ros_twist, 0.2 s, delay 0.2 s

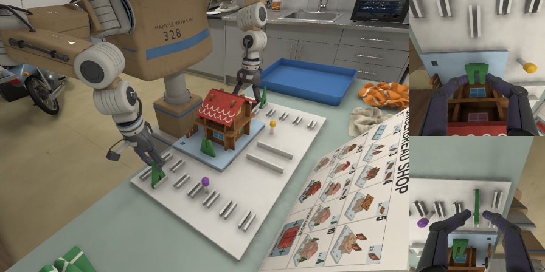R 324 -419 92, 0 17 -98, -100 0 0, 21, tips 0 -19 146, 0 18 146. L 379 -7 92, 0 -17 -98, 100 1 0, 29, tips 0 23 145, 0 -22 145. Base. Camera 736 -660 528, -52 60 -61, 78 62 -7

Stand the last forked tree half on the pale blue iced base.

right_twist: {linear: {x: 0.000, y: 0.000, z: 0.000}, angular: {x: 0.00, y: 0.00, z: 0.00}}
right_gripper: {position: 0.021}
right_thumb: {thumb_x: 0.000, thumb_y: 0.000, thumb_z: 0.000}
right_index: {index_x: 0.000, index_y: 0.000, index_z: 0.000}
left_twist: {linear: {x: 0.000, y: -0.003, z: -0.012}, angular: {x: 0.00, y: 0.00, z: 0.00}}
left_gripper: {position: 0.014}
left_thumb: {thumb_x: 0.000, thumb_y: 0.000, thumb_z: 0.000}
left_index: {index_x: 0.000, index_y: 0.000, index_z: 0.000}
cmd_vel: {linear: {x: 0.000, y: 0.000}, angular: {z: 0.00}}
